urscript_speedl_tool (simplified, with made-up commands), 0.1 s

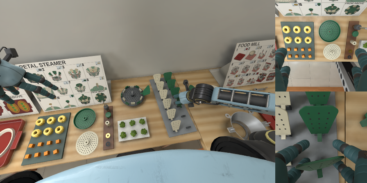R 260 580 316, -5 92 38, 98 -2 18, 38, tips 18 -27 131, 19 27 131, -19 27 131, -19 -28 131. L -366 318 193, 0 100 0, 99 0 15, 112, tips 19 66 131, 19 -66 131, -19 -66 131, -19 66 131. Base. Head -9 57. Camera 640, 0 84 54, 100 0 0

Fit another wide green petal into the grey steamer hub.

right: speedl(in_tool([0.000, 0.007, 0.004, -0.24, -0.11, 0.04]), a=5)
right: rq_move(167)
right: set_thumb([0.000, 0.000, 0.000])
right: set_index([0.000, 0.000, 0.000])
right: set_middle([0.000, 0.000, 0.000])
right: set_ring([0.000, 0.000, 0.000])
left: speedl(in_tool([0.000, 0.000, 0.000, 0.00, 0.00, 0.00]), a=5)
left: rq_move(0)
left: set_thumb([0.000, 0.000, 0.000])
left: set_index([0.000, 0.000, 0.000])
left: set_middle([0.000, 0.000, 0.000])
left: set_ring([0.000, 0.000, 0.000])
set_base([0.000, 0.000, 0.00])
set_head([0.00, 0.00])
